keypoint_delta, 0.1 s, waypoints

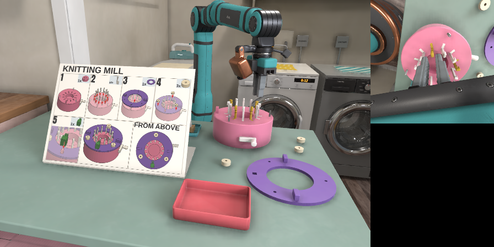R 254 239 941, 0 100 0, 33 0 -95, 14. Camera 399, 0 35 94, 100 -1 0

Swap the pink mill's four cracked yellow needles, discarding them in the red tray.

R500501499500500500501500500
